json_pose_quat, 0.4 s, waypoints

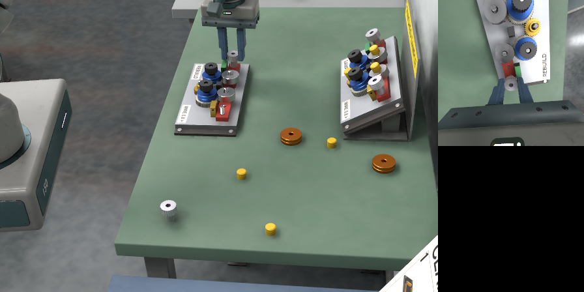R 504 317 56, 0 1 -100, -97 26 0, 25. Base. Camera 502 -984 790, -3 80 -60, 100 -2 -7
{"arm": {"position": [0.504, 0.317, 0.056], "rotation": [0.003, -0.608, 0.794, 0.002], "gripper": 0.025}, "base": [0.000, 0.000, 0.000]}

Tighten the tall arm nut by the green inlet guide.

{"arm": {"position": [0.504, 0.317, 0.055], "rotation": [0.003, -0.610, 0.792, 0.001], "gripper": 0.040}}
